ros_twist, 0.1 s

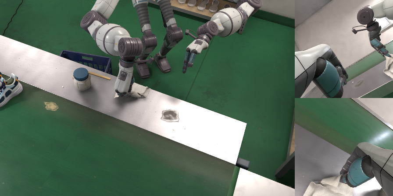R 845 -521 863, -16 17 -97, 63 -74 -23, 0, tips 20 48 154, 25 65 155, 9 56 78. L 855 -226 929, 50 -52 -69, -48 50 -72, 0, tips 30 -54 100, 26 -59 153, 8 -54 93. Camera 1678 -797 1997, -55 25 -80, 37 93 4

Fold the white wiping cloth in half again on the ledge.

right_twist: {linear: {x: -0.001, y: -0.001, z: 0.000}, angular: {x: 0.00, y: 0.04, z: 0.00}}
right_gripper: {position: 0.000}
right_thumb: {thumb_x: 0.000, thumb_y: 0.000, thumb_z: 0.000}
right_index: {index_x: 0.000, index_y: 0.000, index_z: 0.000}
right_middle: {middle_x: 0.000, middle_y: 0.000, middle_z: 0.000}
left_twist: {linear: {x: -0.001, y: -0.001, z: 0.000}, angular: {x: 0.00, y: 0.00, z: 0.00}}
left_gripper: {position: 0.000}
left_thumb: {thumb_x: 0.000, thumb_y: 0.000, thumb_z: 0.000}
left_index: {index_x: 0.000, index_y: 0.000, index_z: 0.000}
left_middle: {middle_x: 0.000, middle_y: 0.000, middle_z: 0.000}
